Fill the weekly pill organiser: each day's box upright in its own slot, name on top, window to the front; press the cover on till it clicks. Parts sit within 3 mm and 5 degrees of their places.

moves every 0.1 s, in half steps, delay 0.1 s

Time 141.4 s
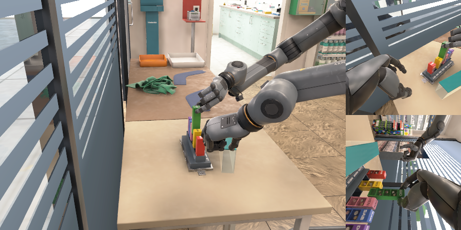C523 R521594477421557479504471404006t516530623i525562624m506545563r486543556e625561564 L533595416505590543599502486027t517484623i526423625m506456575r487460566e630517365

R502510500
R502510500
R500510502
R500512502
R500512500
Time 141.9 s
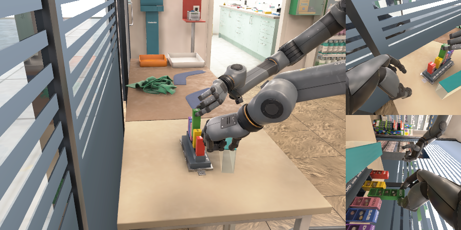C523 R521597478421557479504471404006t516530623i525562624m506545563r486543556e627563562 L533595417505590543599502486027t517484623i526423625m506456575r487460566e630517365

R500510500
R500510498
R500512498
R500512500
R500510502
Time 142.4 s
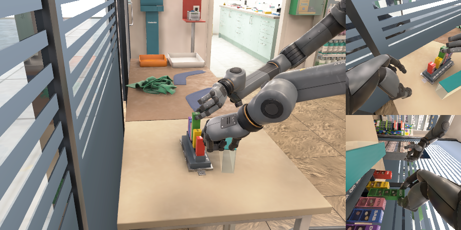C523 R521600477421557479504471404006t516530623i525562624m506545563r486543556e628566559 L533595417505590543599502486027t517484623i526423625m506456575r487460566e630517365

R500508500
R500506500
R500506500
hold
hold
